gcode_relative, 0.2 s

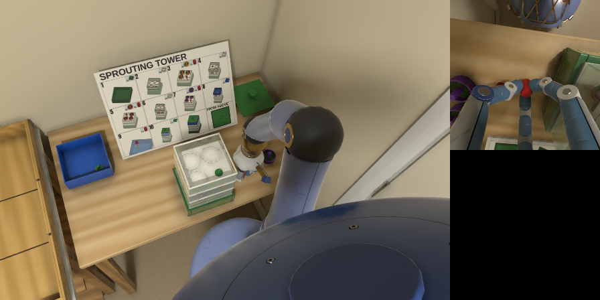R 355 -93 49, 1 0 -100, 38 92 0, 12, tips 0 -12 146, 13 8 146, -13 8 146. Base. Camera -35 242 1047, 42 -27 -86, -41 -91 9

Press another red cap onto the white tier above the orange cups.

G91 G1 X-0.2 Y0.3 Z45.3 A0.0 B0.0 C0.0 S0.3
